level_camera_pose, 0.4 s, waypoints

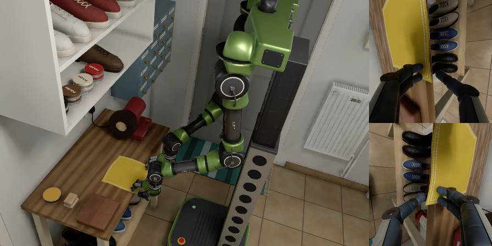R -26 1356 1201, -65 75 7, -75 -66 8, 22, tips 0 -19 146, 12 20 147, -12 21 147. L -79 1358 1045, -56 76 33, 65 65 -38, 25, tips 0 19 146, 12 -23 147, -12 -23 146. Camera 1358, 7 65 76, 99 -11 0
R493839550435575507425434508022t500500500i500500500m500500500 L480840511444576533565565462025t500500500i500500500m500500500

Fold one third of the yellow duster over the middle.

R492838550431572507428431507008t500508500i500492500m500492500 L479838512441572535563569463010t500492500i500508499m500508500
